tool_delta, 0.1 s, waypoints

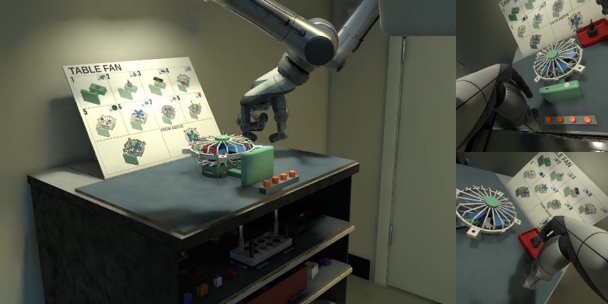R 97 233 1243, -1 100 0, -98 -1 22, 22, tips 15 24 122, 17 78 123, 7 47 80, -11 44 71. L 69 228 979, 0 100 1, 95 0 -31, 13, tips 16 -30 122, 18 -72 123, 6 -47 80, -11 -43 71. Camera 346, 0 25 97, 100 2 0

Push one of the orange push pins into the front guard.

R500500501500500501501t500500500m500500500r500500500 L491511553500499490498t500499500i500501500m500500501r500500500
